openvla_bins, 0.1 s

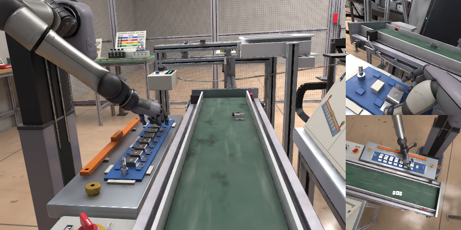R -55 23 933, 13 65 75, 99 -1 -17, 39, tips 13 4 105, 13 75 106, 5 37 62, -8 34 56. Base. Camera 1138, -5 -96 -26

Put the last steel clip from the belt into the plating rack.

128 124 127 128 128 128 122 128 129 128 128 126 128 128 128 128 128 128 128 128 128 128
